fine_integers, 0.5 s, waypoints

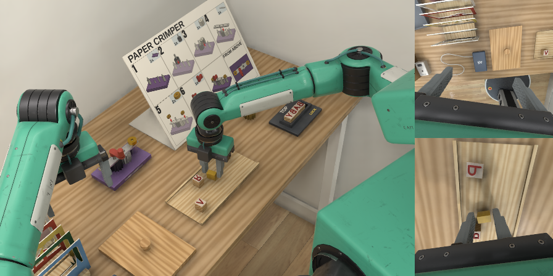R 615 41 36, 0 0 -100, -87 -50 0, 32. L 519 399 296, 0 0 -100, 0 -100 0, 110. Camera -141 503 1013, 62 -37 -70, -57 -82 -6
61538,4070,3590,-27185,15710,-37,3222,51903,39878,29562,31406,4,-31,11000

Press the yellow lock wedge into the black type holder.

61535,4087,3481,-27184,15710,-38,2422,51909,39893,29553,31415,3,-15,11000
